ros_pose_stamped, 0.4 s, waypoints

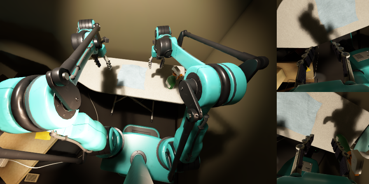R 564 -30 1072, 0 0 -100, 18 -98 0, 65. L 463 304 1130, 0 0 -100, -18 -98 0, 65. Camera 34 11 1699, 44 7 -90, 16 -99 0
right_pose: {position: {x: 0.5635, y: -0.0305, z: 1.0724}, orientation: {x: 0.996, y: 0.089, z: -0.002, w: 0.001}}
right_gripper: {position: 0.0645}
left_pose: {position: {x: 0.4633, y: 0.3040, z: 1.1299}, orientation: {x: -0.996, y: 0.088, z: 0.002, w: 0.000}}
left_gripper: {position: 0.0645}

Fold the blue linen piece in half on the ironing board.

right_pose: {position: {x: 0.6477, y: 0.0133, z: 1.0424}, orientation: {x: 0.932, y: 0.362, z: 0.000, w: -0.002}}
right_gripper: {position: 0.0314}
left_pose: {position: {x: 0.5896, y: 0.2734, z: 1.0799}, orientation: {x: -0.933, y: 0.360, z: 0.002, w: 0.002}}
left_gripper: {position: 0.0314}
